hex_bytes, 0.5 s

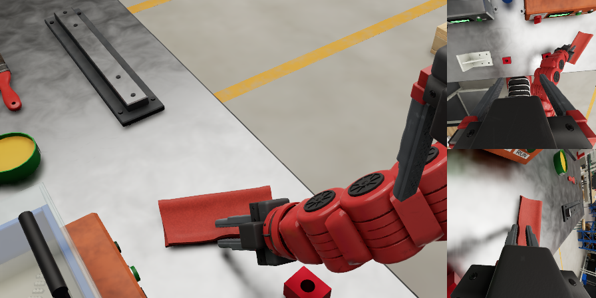R -28 638 466, -56 67 49, -11 -64 76, 18. L 153 318 235, 0 100 0, -53 0 85, 80. Camera 1518, -3 70 71, 100 5 0

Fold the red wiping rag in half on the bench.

8EC83664A8D880087AC65800801800800800800000
